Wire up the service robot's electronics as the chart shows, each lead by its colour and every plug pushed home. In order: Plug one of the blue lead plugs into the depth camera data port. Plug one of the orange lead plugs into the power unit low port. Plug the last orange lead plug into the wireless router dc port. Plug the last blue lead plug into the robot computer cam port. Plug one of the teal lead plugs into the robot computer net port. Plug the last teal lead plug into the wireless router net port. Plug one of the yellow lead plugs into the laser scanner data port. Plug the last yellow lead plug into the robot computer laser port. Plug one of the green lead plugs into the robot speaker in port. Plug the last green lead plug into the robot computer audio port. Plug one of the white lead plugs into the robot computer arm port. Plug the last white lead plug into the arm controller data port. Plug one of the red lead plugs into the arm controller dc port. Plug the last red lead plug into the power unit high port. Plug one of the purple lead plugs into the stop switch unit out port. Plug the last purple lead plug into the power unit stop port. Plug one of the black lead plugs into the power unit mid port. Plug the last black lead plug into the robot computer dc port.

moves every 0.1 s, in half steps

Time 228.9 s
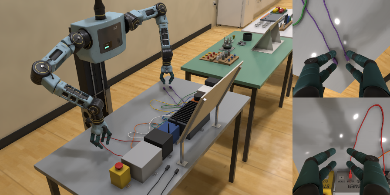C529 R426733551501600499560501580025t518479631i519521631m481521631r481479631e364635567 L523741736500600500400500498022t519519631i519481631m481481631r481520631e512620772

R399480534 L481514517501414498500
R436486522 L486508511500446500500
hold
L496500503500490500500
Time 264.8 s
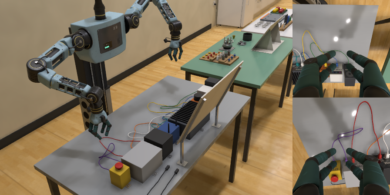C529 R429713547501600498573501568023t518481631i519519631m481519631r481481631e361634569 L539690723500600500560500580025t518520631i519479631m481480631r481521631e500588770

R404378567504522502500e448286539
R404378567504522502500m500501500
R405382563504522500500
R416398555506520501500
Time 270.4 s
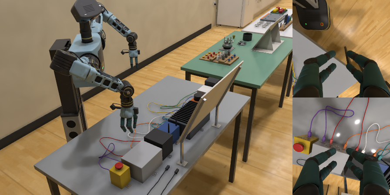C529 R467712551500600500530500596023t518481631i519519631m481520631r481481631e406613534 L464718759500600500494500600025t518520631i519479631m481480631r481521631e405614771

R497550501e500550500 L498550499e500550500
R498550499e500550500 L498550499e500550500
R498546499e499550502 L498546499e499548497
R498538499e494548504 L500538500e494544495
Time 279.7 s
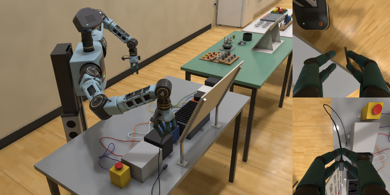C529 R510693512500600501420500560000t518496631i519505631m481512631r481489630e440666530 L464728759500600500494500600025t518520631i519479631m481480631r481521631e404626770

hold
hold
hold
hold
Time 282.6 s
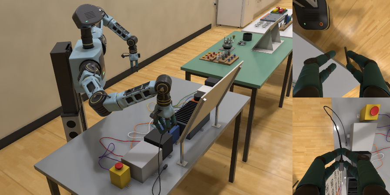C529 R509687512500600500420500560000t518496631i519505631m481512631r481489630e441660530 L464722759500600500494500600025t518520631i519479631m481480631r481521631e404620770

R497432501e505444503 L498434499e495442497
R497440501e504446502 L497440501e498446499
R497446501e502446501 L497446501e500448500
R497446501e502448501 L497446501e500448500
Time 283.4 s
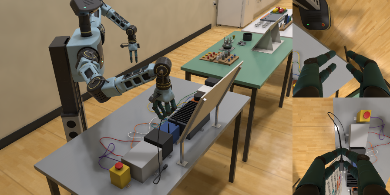C529 R509668512500600501420500560000t518496631i519505631m481512631r481489630e441643530 L464703759500600500494500600025t518520631i519479631m481480631r481521631e403602770

R497446501e502448501 L497448501e502448501
R497444501e502446501 L497446501e500448500
R497446501e502448501 L497446501e500448500
R497448501e502448501 L497448501e502450501
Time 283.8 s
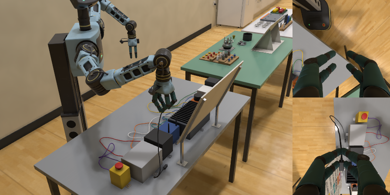C529 R510659512500600500420500560000t518496631i519505631m481512631r481489630e441634530 L464695759500600500494500600025t518520631i519479631m481480631r481521631e403593770

R497448501e502448501 L497450501e504450502
R497446501e502448501 L497448501e501448503
R497446501e500446500 L497448501e504448502
R497450501e498446499 L499452502e505450504
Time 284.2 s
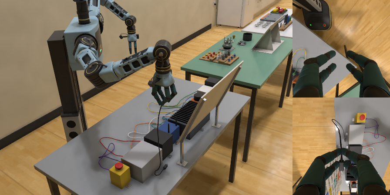C529 R510651512500600501420500560000t518496631i519505631m481512631r481489630e441625530 L464686759500600500494500600025t518520631i519479631m481480631r481521631e403585770

R497460501e496452498 L497462501e506456505
R497474501e498466499 L497474501e505470504
hold
hold
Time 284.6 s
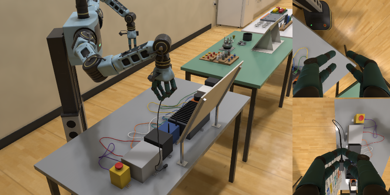C529 R510646512500600500420500560000t518496631i519505631m481512631r481489630e440619530 L464681759500600500494500600025t518520631i519479631m481480631r481521631e404579771

hold
hold
hold
R497468507495504496500
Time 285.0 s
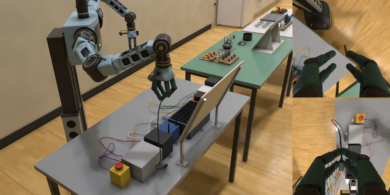C529 R510646512500600501420500560000t518496631i519505631m481512631r481489630e440619530 L464681759500600500494500600025t518520631i519479631m481480631r481521631e404579771

R498438513494508490500e499482497
R498404519490512484500e494462495 Le500500500
R499386521489516481500e489446495 Le500500500
R498376523487518481500e490434497 Le502502501
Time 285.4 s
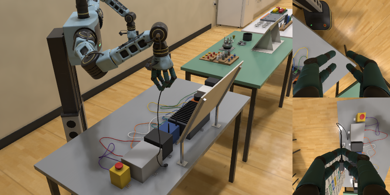C529 R510635514506600496423507563000t518496631i519505631m481512631r481489630e439614529 L464681759500600500494500600025t518520631i519479631m481480631r481521631e404579770

R496374522487518481500e490430502
R498376523489520481500e495428506
R497380525492520480500e496428509
R497386525495522482500e496428513
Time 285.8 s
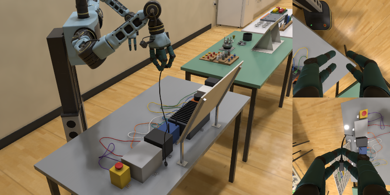C529 R511613518517598487433521571000t518496631i519505631m481512631r481489630e438602530 L464681759500600500494500600025t518520631i519479631m481480631r481521631e404579770

R494390526497522483500e497430516
R494394526497522483500e498432519
R496398527497522483500e499434521
R496402531499522484500t501525483i500463471m500463475r500536475e499434526
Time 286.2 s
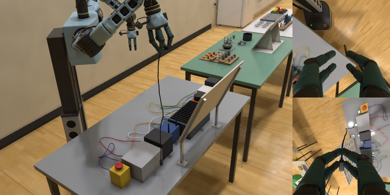C529 R511595522524596483445528578000t518496631i519505631m481512631r481489630e438591532 L464681759500600500494500600025t518520631i519479631m481480631r481521631e404579770

R493406539501524485500t501520487i500471479m500470482r500529482e498436528
R484418557504526487500t500513492i500479487m500478489r500521490e490440526
R475432575509530486500t500508496i500488493m500488495r500511495e481444522
R467450593514534489500t500518490i500473483m500473486r500526486e473454518
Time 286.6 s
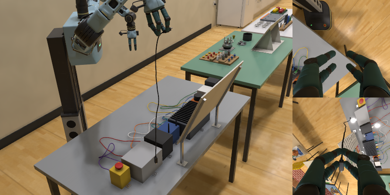C529 R509581531529594481459530586000t518496631i519506631m481512631r481489631e436581536 L464681759500600500494500600025t518520631i519479631m481480631r481521631e404579770

R460466605518536491500t500528481i500461467m500460471r500539471e472462513
R456480614521534493500t500530478i500458462m500458466r500542466e473472509
R454488620524534492500t500527481i500461467m500460470r500539470e478482505
R454494620524534492500t500521486i500468475m500467478r500533478
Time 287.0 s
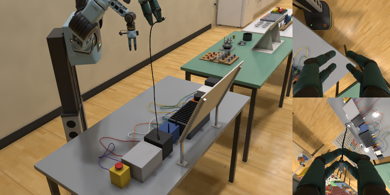C529 R503577549532594484480523595000t518497630i519506631m481511631r481489631e432576538 L464681759500600500494500600025t518520631i519479631m481480631r481521631e404579770

R453498621524532492500t500514491i500475484m500475486r500525486
R454502624523530493500t500508495i500484491m500483492r500517492
R455506627524528496500t500502498i500495496m500493497r500507497e514494509
R458510629525526499500t500500499i500498498m500495498r500504498
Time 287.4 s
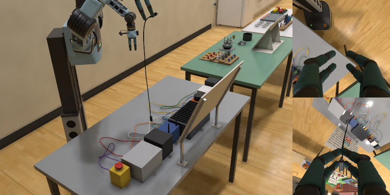C529 R496577569534593489499512599000t518495630i519506631m481512631r481488631e431574539 L464681759500600500494500600025t518520631i519479631m481480631r481521631e404579770

R461516632527524500500r500505498
R463520633528522502500e525484521
R464526636528522502500
R465528637530520503500
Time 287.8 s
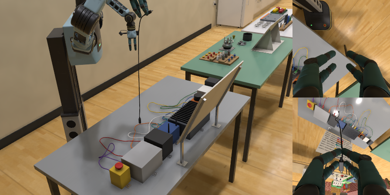C529 R490579592533594498513498599000t518494630i519507630m481513631r481487631e434571542 L464681760500600500494500600025t518520631i519479631m481480631r481521631e404579770

R465530637530520503500i500497499e533482529
R465534637531520506500
R465536637531520506500
R464540636528518507500e540484541
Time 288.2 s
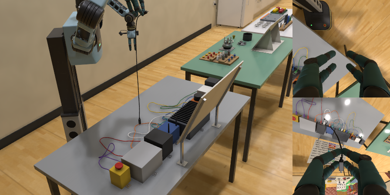C529 R485585615532594508525484595000t518494630i519507630m481513631r481487631e439567548 L464681760500600500494500600025t518520631i519479631m481480631r481521631e404579770

R459544631524516509500e539480548
R455550627519514511500e536476555
R451554621515512516500e541478562
R446560616510510520500e550484571
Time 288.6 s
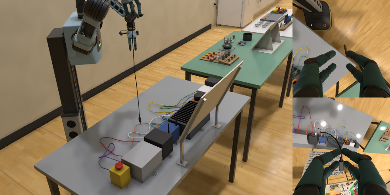C529 R479593636528595514536476590000t518494630i519507630m481513631r481487631e445563557 L464681760500600500494500600025t518520631i519479631m481480631r481521631e404579770

R448566604507510523500
R467582560502510523500
R489596504496512522500
R511598450493512519500e522536468
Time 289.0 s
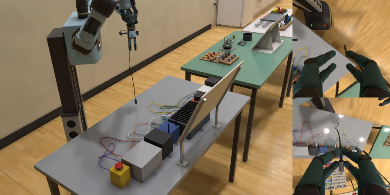C529 R473605649517598513545481587000t518494630i519507630m481513631r481487631e452562566 L464681760500600500494500600025t518520631i519479631m481480631r481521631e404579770

R525594412490512515500e511544445
R526592395489512513500e502550432
R526594390489512510500e496554429
R522598391490512511500e491562427
